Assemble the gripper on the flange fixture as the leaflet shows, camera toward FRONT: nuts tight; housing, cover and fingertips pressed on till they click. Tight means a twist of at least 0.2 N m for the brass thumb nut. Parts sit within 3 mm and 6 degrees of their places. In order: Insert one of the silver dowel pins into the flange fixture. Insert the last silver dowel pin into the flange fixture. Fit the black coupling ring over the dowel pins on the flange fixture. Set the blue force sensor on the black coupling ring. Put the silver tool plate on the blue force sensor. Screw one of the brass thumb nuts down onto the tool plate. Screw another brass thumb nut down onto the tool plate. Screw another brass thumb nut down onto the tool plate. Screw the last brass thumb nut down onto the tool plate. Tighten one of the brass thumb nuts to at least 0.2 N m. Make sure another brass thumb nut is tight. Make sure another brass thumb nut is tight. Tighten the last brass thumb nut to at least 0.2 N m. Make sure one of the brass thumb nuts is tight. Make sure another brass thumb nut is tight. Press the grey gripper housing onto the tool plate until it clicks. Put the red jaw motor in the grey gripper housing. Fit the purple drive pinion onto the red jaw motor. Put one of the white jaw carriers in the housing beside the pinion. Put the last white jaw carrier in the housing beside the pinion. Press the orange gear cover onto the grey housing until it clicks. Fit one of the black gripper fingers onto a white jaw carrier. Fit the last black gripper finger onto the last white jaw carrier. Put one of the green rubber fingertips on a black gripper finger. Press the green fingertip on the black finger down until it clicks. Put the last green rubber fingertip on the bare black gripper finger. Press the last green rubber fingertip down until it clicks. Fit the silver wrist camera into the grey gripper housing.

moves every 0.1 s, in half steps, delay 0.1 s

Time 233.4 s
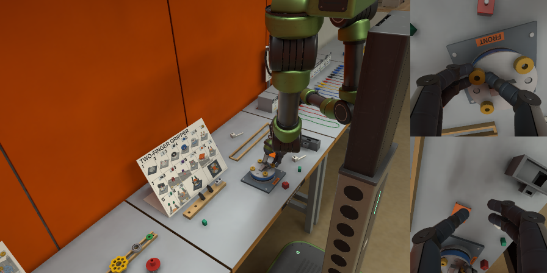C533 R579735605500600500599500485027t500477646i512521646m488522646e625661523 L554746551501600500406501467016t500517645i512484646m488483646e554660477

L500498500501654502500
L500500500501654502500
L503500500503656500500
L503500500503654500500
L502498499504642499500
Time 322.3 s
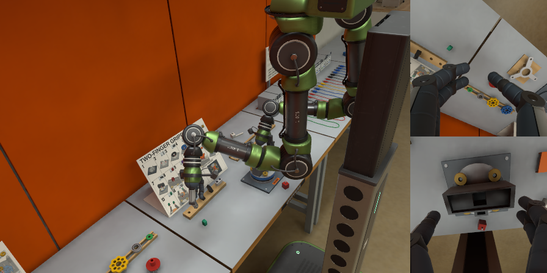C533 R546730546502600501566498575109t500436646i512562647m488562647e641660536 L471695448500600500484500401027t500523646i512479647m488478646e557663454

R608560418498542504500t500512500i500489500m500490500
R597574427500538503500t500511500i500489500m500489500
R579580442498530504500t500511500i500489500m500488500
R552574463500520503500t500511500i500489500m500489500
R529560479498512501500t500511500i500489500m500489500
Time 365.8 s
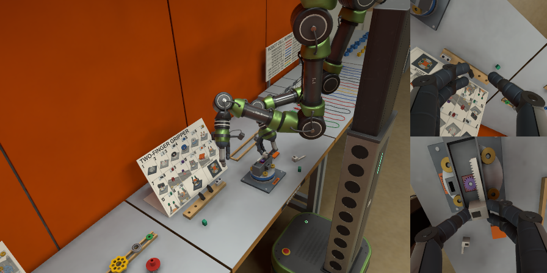C533 R548733558499600501429499571020t500481645i512518646m488519646e618659590 L498695501500600500485500401027t500523646i512479647m488478646e583663509

hold
R503504500
Rm500495498
Rt500506498i500493498m500494498
Rt500507498m500493498
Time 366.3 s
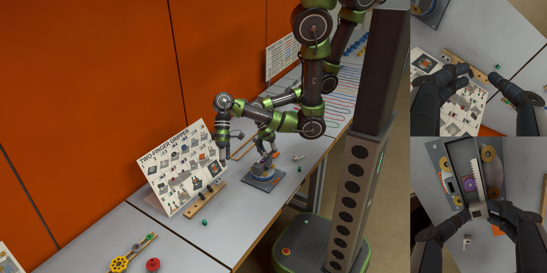C533 R548734558501600502430499571020t500482645i512519647m488519646e617659589 L498695501500600500485500401027t500523646i512479647m488478646e583663509

hold
R502502503
hold
R504502505
hold
R505500503
hold
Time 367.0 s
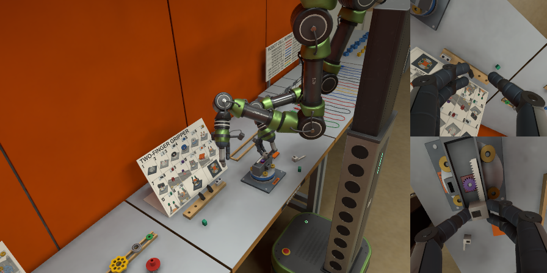C533 R548734558501600502430499571020t500482645i512519647m488519646e617659590 L497695501500600500485500401027t500523646i512479647m488478646e583663509

hold
hold
Rm500494498
Rt500503499i500497499m500497499
Rt500499500i500501500m500501500
Rt500498500i500502500m500502500
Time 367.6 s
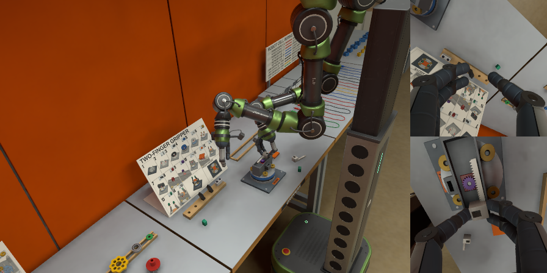C533 R548734558501600503430499571021t500482645i512519647m488520646e618659590 L497695501500600500485500401027t500523646i512479647m488478646e583663509

Rt500497500i500503500m500503500
Rt500496500i500503500m500503500
hold
Rt500496501m500501500
hold
R503490500t500497501
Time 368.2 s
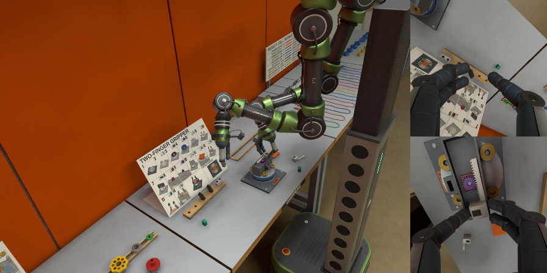C533 R548734558501600503430499571027t500479645i512523647m488523646e618659590 L497695501500600500485500401027t500523646i512479647m488478646e583663509

R503474500t500497501
R511464504500502500500i500501500
R524464511500504500500
R554480526498508501500
R585498543498512501500
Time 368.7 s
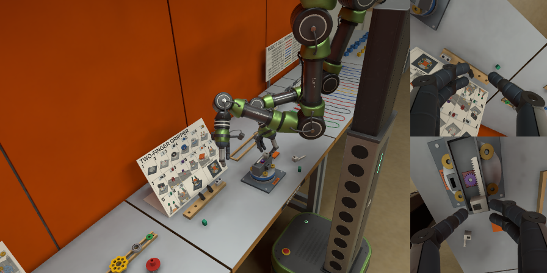C533 R550729559501600503431499572031t500476646i512524647m488523646e622660591 L497695501500600500485500401027t500523646i512479647m488478646e583663509

R612522554498516501500
R627540563498520501500
R632556564498522501500
R629568563497522500500
R615576555497518500500
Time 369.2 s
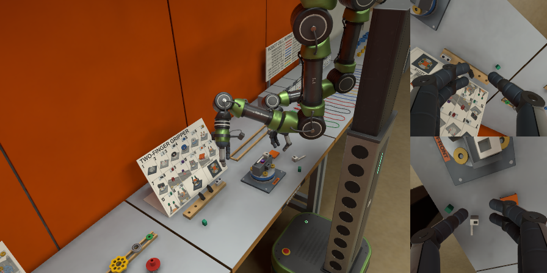C533 R572735570500600501440499580031t500476646i512524647m488523646e648663597 L498695502500600500485500401027t500523646i512479647m488478646e583663509

R596580544500514500500
R569574532500510500500
R543562519
R522542511
R511524504
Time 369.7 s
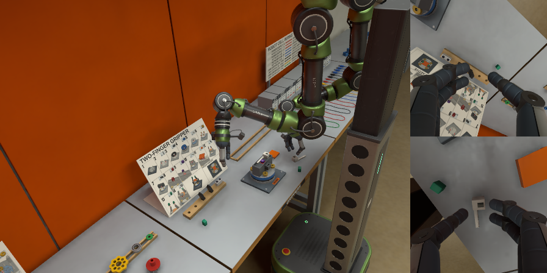C533 R588749578500600500447500585031t500476646i512524647m488523646e658662597 L498695502500600500485500401027t500523646i512479647m488478646e583663509

hold
hold
hold
R502502499t500499500m500501500
R502514499t500495500i500504500m500505500
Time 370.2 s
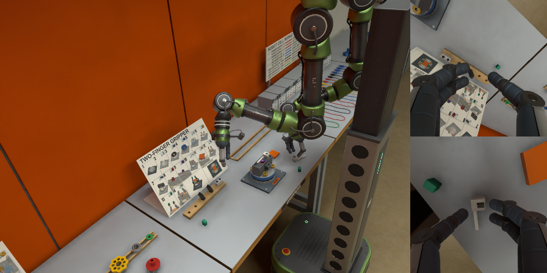C533 R588751578500600500447500585031t500476646i512524647m488523646e658662597 L498695502500600500485500401027t500523646i512479647m488478646e583663509

R502530499
R502540499
R502540499
R500528500
R503516500
